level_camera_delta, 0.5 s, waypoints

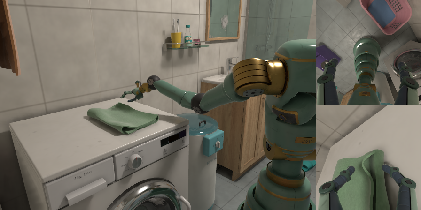R -168 293 1040, -83 50 25, 54 58 61, 39, tips 0 -25 96, 0 25 97. L 415 182 324, 0 100 0, -100 0 7, 83, tips 0 50 96, 0 -49 97. Camera 1204, -1 30 95, 100 3 0

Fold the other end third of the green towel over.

R528452488511492487527t500487500i500513500 L500500500500500500500
